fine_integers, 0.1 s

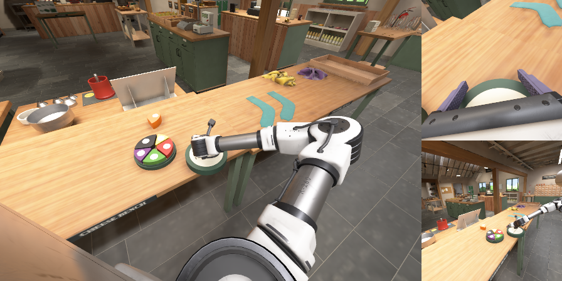R 754 231 38, 78 17 -60, 22 -98 0, 110. Base. Head 21 45. Camera 245 29 574, 66 25 -71, 36 -93 0
75374,23074,3797,-27120,-2995,-13471,10976,0,0,0,3655,7863

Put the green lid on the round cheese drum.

75420,23020,3604,-27178,-3037,-13440,10961,5,1,-1,3646,7866
